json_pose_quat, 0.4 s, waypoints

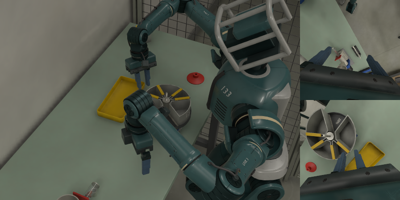R 391 -192 171, -11 19 -98, 88 48 0, 27. L 401 299 347, 0 0 -100, -33 94 0, 110. Base. Camera 380 1124 1390, -1 -71 -71, -100 0 1
{"right": {"position": [0.391, -0.192, 0.171], "rotation": [0.094, -0.509, -0.854, -0.054], "gripper": 0.027}, "left": {"position": [0.401, 0.299, 0.347], "rotation": [0.000, 0.169, -0.986, 0.001], "gripper": 0.110}, "base": [0.000, 0.000, 0.000]}

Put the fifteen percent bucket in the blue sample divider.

{"right": {"position": [0.391, -0.349, 0.166], "rotation": [0.074, -0.325, -0.943, -0.021]}}
